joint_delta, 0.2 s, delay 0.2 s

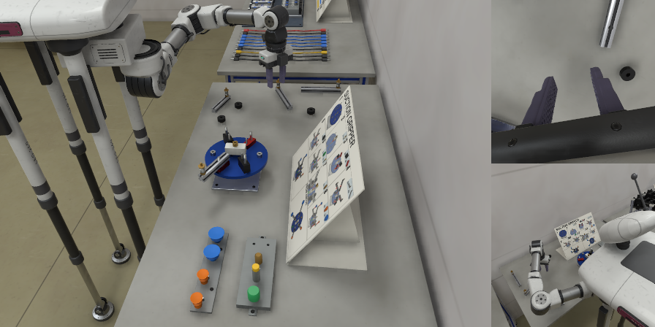R joints -77 98 76 114 77 99 15, 651 143 139, 0 0 -100, 81 59 0, 43. Torso joints 608. Base. Camera 607 -1133 820, -5 77 -63, 100 2 -5

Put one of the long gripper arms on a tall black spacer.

R498468531421556501756497 B500500500
